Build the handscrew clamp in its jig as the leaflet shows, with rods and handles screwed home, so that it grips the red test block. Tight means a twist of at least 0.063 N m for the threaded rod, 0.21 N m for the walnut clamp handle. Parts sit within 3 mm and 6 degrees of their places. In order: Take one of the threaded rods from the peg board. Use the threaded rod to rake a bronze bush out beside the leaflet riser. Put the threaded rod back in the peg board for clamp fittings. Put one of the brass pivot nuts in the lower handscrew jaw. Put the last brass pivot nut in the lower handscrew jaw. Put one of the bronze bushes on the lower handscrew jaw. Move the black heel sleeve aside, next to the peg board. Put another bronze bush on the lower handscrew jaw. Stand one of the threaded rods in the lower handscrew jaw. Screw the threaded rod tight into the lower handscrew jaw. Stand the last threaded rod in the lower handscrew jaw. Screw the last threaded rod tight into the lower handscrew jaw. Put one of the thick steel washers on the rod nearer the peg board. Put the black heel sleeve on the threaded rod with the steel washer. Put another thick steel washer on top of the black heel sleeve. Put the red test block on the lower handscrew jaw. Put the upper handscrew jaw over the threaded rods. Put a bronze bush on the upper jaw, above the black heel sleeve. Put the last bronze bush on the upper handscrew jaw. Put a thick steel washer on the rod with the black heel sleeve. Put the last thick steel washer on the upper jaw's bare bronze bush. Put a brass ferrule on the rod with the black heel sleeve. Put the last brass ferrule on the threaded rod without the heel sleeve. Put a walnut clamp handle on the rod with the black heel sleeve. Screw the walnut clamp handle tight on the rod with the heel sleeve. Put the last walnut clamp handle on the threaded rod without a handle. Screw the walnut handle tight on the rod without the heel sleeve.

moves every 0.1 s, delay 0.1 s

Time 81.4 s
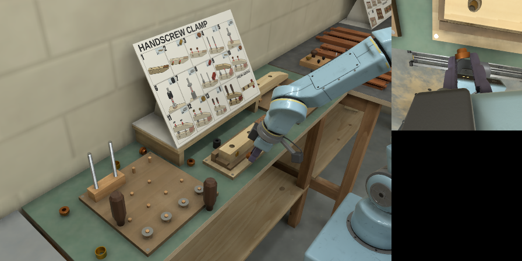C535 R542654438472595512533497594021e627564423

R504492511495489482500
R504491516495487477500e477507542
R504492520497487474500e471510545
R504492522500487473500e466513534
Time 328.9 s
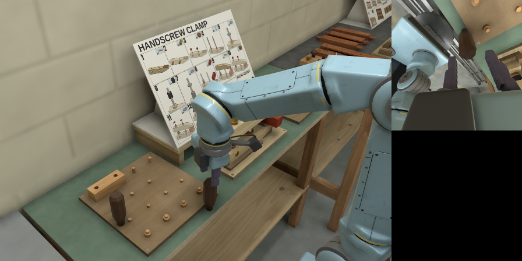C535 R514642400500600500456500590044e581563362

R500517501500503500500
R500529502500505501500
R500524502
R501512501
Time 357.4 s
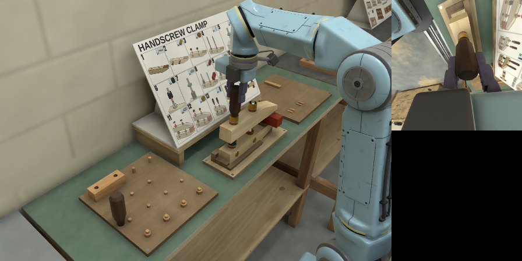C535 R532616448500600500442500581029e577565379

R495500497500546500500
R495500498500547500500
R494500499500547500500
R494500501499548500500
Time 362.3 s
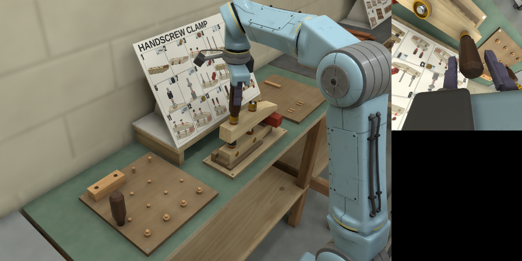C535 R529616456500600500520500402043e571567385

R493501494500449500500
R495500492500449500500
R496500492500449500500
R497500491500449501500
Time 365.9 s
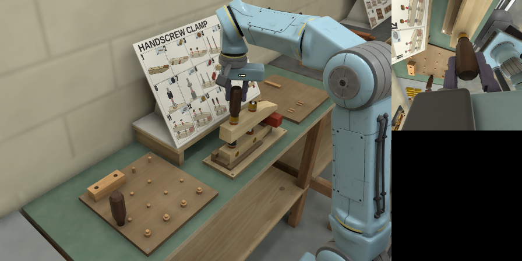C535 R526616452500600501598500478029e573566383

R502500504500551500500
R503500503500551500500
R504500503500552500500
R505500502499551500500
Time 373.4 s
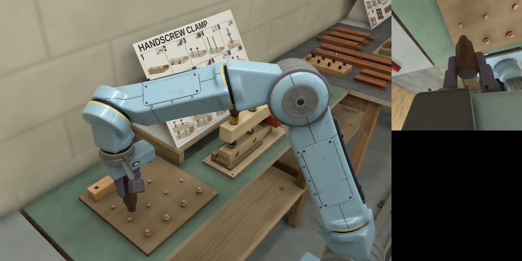C535 R467636387499600500570500572029e548573381

R544478519500479499500
R542481522500479499500
R543483527500479499500
R542485530500480500500
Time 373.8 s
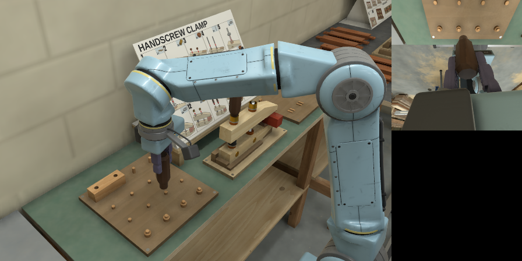C535 R486625394500600500544500590029e566566375

R543485531500480500500
R544485531500480500500
R544485531500479500500
R544485532500479499500
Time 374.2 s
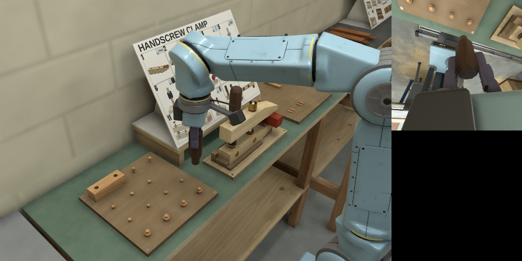C535 R505618407499600500515500599029e578564367

R543484531500479499500
R543484530500479500500
R543485530500479500500
R543485532500479500500
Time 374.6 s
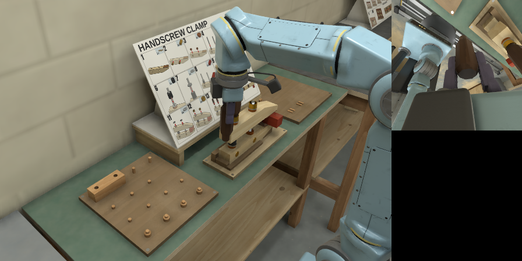C535 R525611421500600500483500599029e583563362

R538487533500480500500
R533489534500480500500
R526491539500479500500
R517495544500479500500
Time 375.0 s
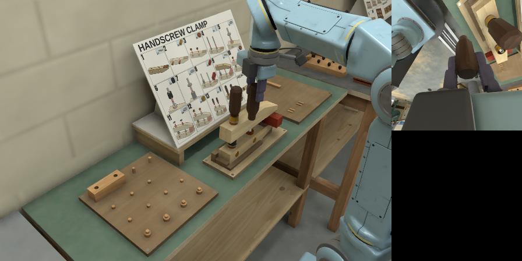C535 R543605435500600500454500589029e584563365

R508499550500479500500
R500503551500480500500
R496508545501483500500e490508541
R496511535501487500500
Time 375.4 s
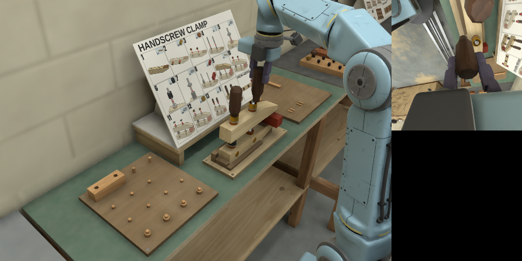C535 R547605458500600499426501568029e578566385

R498507519
R498503504500498500500
hold
R500500500
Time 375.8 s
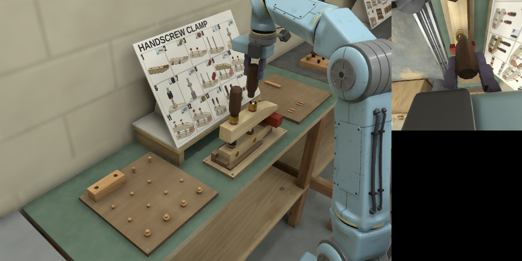C535 R546608465500600500421500561029e577567390

R501500500
R504504501
R507509502
R505509502
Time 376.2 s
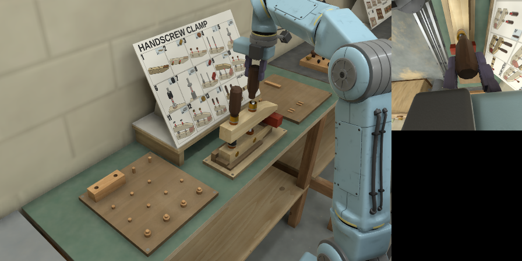C535 R547609466500600500421500561029e577567390

R501507500
R500507500
R500507500
R500505500
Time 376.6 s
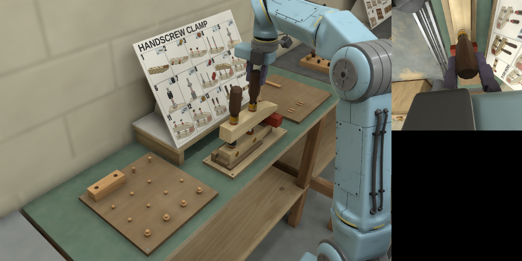C535 R548613466500600500421500561029e578567390

hold
hold
hold
R500503500
R500506500
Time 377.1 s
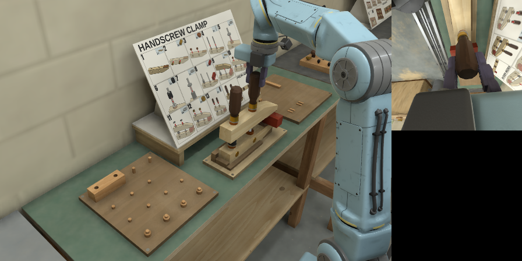C535 R548614466500600500421500561029e578567389

R500505500
hold
hold
R499503498500520500500
R497502496500540500500
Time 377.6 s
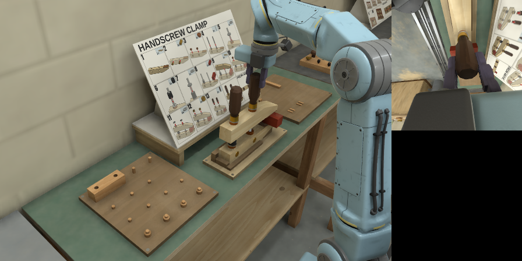C535 R548615466500600500421500561029e578567389

R496501496500547500500
R495501497499549500500
R494501498499548500500
R494501499499547499500
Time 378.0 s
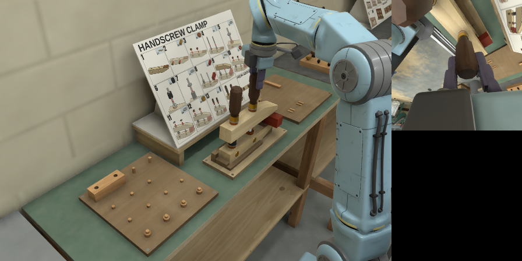C535 R547615464500600500475499597029e577567388

R494501500499548500500
R494501501500548500500
R495501502499548500500
R495501503499549500500
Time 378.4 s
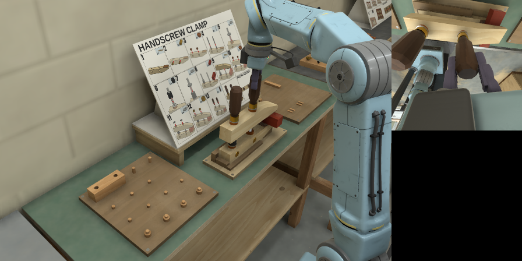C535 R544615464500600501545499589029e575567388

R495501503499549500500
R496501504499550500500
R497501505499549500500
R498501506499550500500
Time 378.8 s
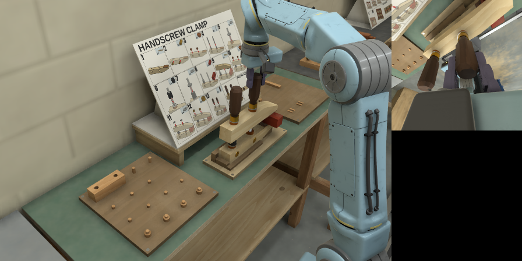C535 R542615467500600501597500526029e572568390

R499501506499551500500
R500501506499552500500
R502501505499552500500
R503501505499552500500
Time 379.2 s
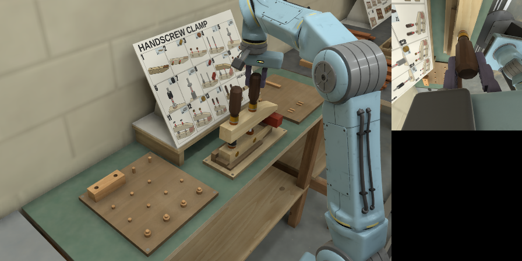C535 R542615469500600501591500459029e570569392

R504501504499552500500
R504501504499552500500
R505501503499552500500
R505501501499551500500
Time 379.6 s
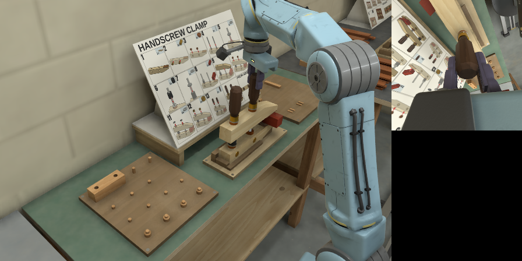C535 R544615471501600500534500406029e568570393

R506501500500553501500
R506501499500552501500
R506501498500550501500
R505501497500551501500
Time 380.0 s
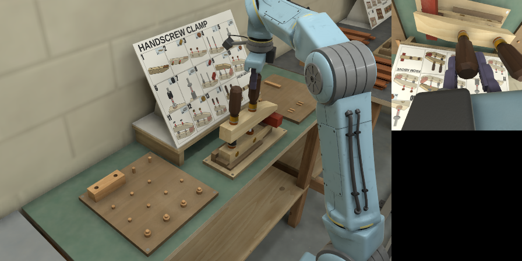C535 R546615471501600500458501409029e567570392

R505501496499550500500
R504501496499549500500
R503502496500539501500
R501502498500519501500
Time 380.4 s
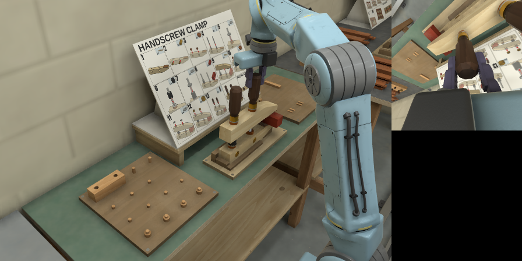C535 R548615469501600500404501470029e566569389

hold
R500501501
hold
R500501501500499500514
R500501501500499500505
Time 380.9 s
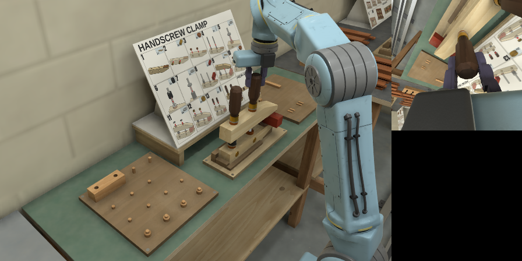C535 R549615469500600500402501480029e566569389

hold
hold
R502500500500500501509
R504500501
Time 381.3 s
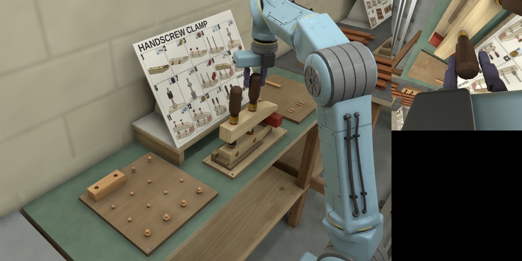C535 R549615469500600500402500480034e566569389

R504500503500489500500
R500500506500468500500
R496500507500454500500
R494500507500450500500
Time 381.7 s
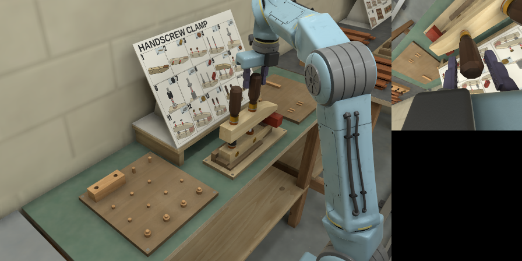C535 R549615471500600500413500450043e566569390

R492500505500449500500
R491500503500449500500
R491500502501448500500
R491500501500447501500
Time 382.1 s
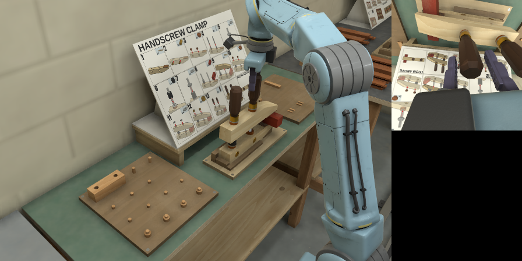C535 R546615473500600500474500404043e566570393

R491500498500447500500
R491500496500448500500
R492500494500447500500
R494500494500448500500
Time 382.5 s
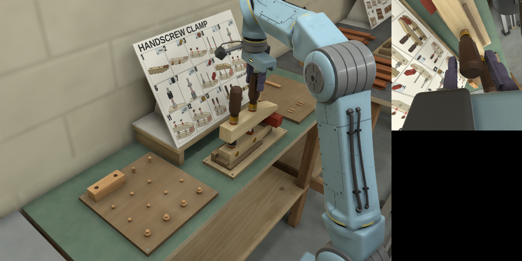C535 R542615472500600500552500414043e567570394

R495500492500448500500
R496500491500447500500
R498500491500447500500
R500500491500448500500
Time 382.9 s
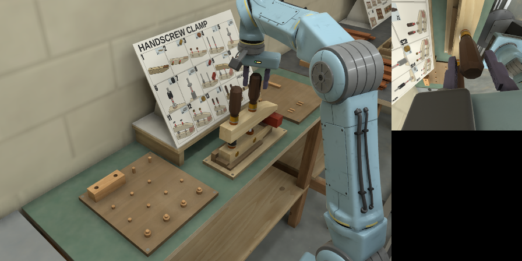C535 R540615468500600500599500488043e570569392

R502500491500450500500
R504500492500451501500
R505500493500452500500
R506500494500452500500
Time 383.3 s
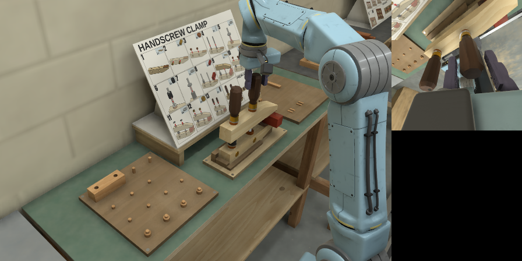C535 R541615465500600500585500552043e573568389

R507500495500452500500
R508500496500451500500
R508500498500453500500
R508500500500454501500
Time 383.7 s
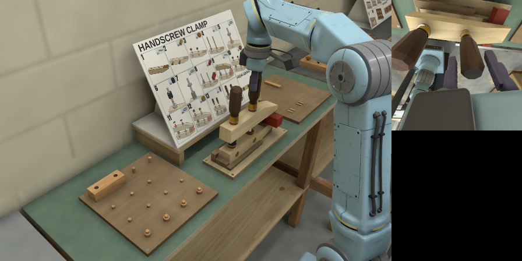C535 R544615463501600500528500596043e575567387

R508500501500454501500
R508500502500453500500
R507500504500454500500
R506499505500454500500
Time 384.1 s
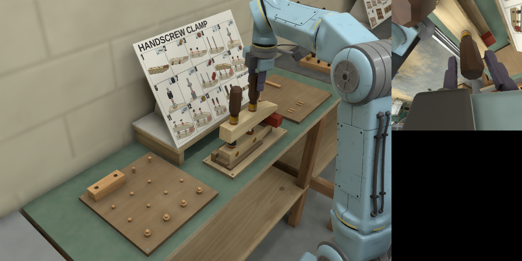C535 R548615463500600500459500591043e577567387

R505500506500454500495
R502500506500466500500
R498500505500485500460
R496500502500497500500
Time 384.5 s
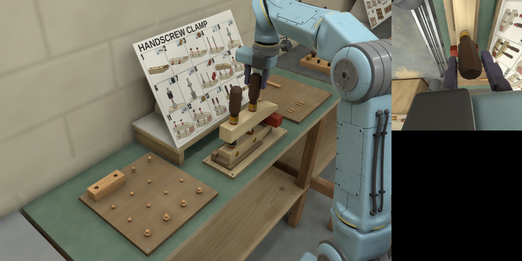C535 R549615466501600500416501555031e578567389

hold
hold
hold
R499500498500513500500
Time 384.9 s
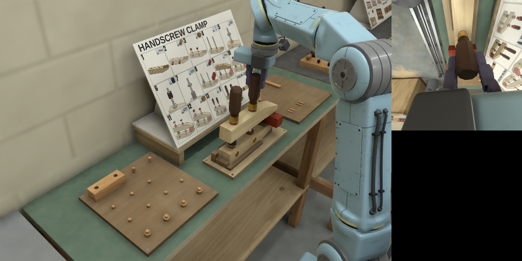C535 R549615466501600500416500554029e578567389

R497500496500533500500
R496500496500545500500
R495500496500548500500
R494500497500548500500
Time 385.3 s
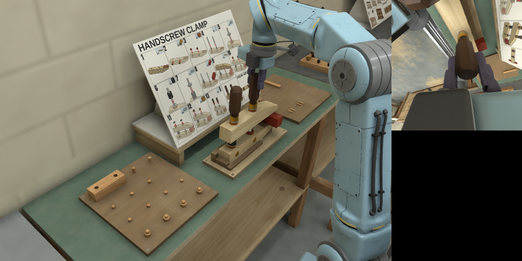C535 R547615465500600500462500592029e577567388

R494500498500548500500
R494500499500549500500
R494500500500549500500
R494500501500548500500
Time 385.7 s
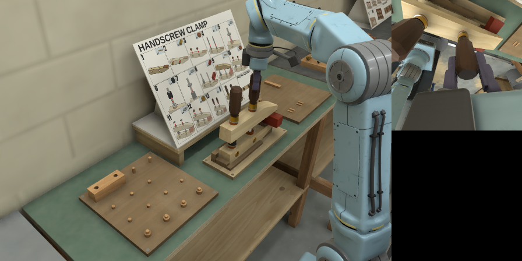C535 R545615464500600500525500597029e576567388

R494500502500548500500
R495500503500547499500
R496500504500548499500
R497500505500549500500
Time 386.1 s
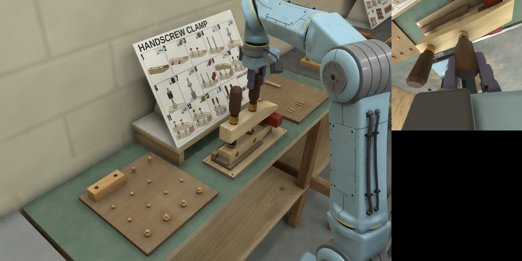C535 R542615466500600500583500556029e573568389

R497500506499551500500
R499500506499550500500
R500500506500550500500
R501500506499551500500
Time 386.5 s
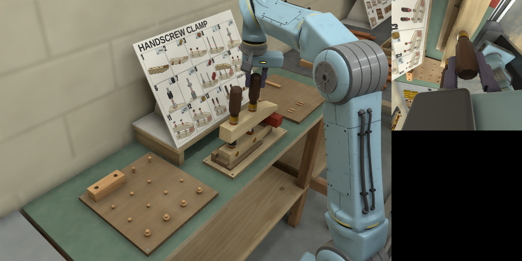C535 R542615468500600501596500474029e570569391

R502500506499553500500
R504500505500552500500
R505500505499553500500
R506500504499553500500
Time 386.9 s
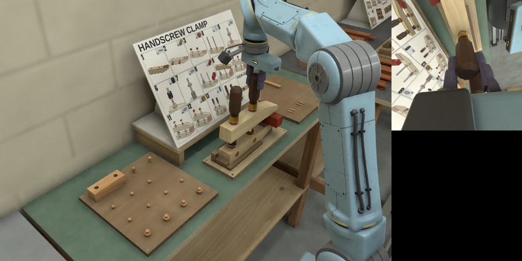C535 R543615471500600501557500418029e568569392

R506500502499553500500
R507500501499553500500
R507500500499552500500
R506500499499550500500e501499498
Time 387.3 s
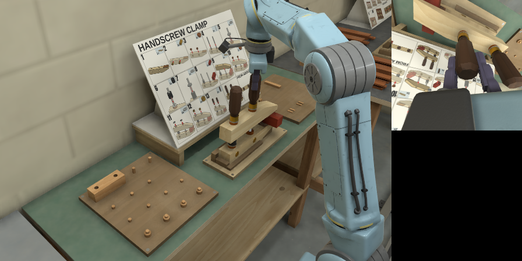C535 R545615471501600501479501402029e567570392

R506500497499550500500
R506500496499550500500
R505501495499550500500
R504501495499549500500
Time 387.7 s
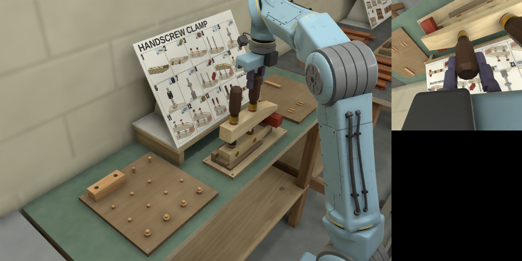C535 R548615470501600500417501444029e567569390

R502501497499532500500
R501500499499513500500
hold
hold
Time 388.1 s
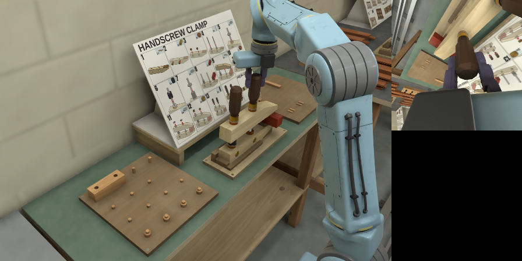C535 R549615469501600500402501479029e566569389

R500500500500500500514
R500500500500500500505
hold
hold
R501500500499500500509
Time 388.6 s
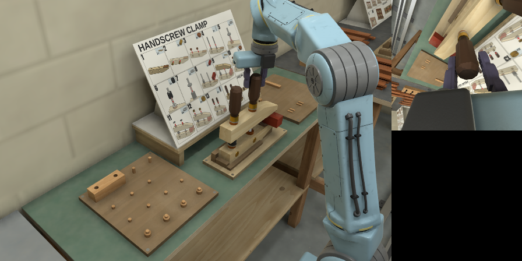C535 R549615469501600501402501480034e566569389

R504500501
R504500503500492500500
R501500505500474501500
R497501506500458501500
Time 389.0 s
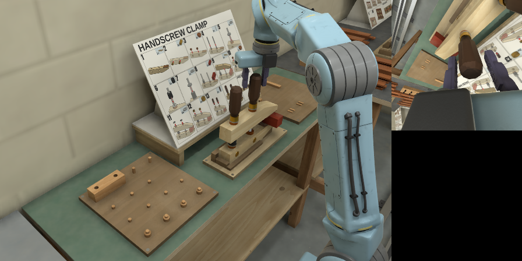C535 R550615470501600500403500475043e566569389

R495500506501452500500
R493500506501450500500
R491500505500449500500
R491500503500449500500
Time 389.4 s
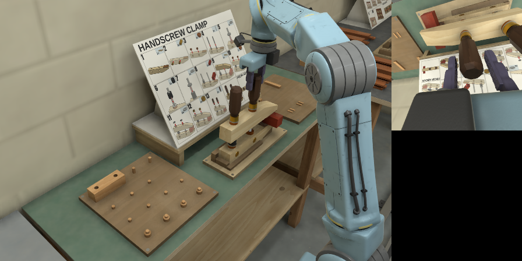C535 R547615472500600500450500413043e567570393

R490500501500447500500
R491500499500448500500
R491500497500448500500
R492500495500447500500
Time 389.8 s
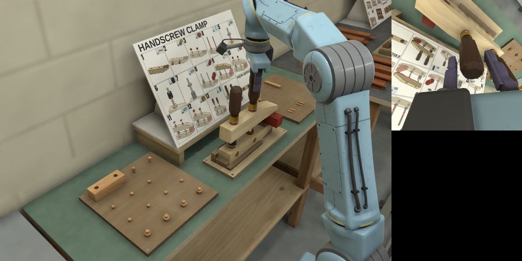C535 R544616473500600500517500401043e567570394

R493500494500448500500
R494500493500447500500
R496500491500448500500
R497500491500448500500
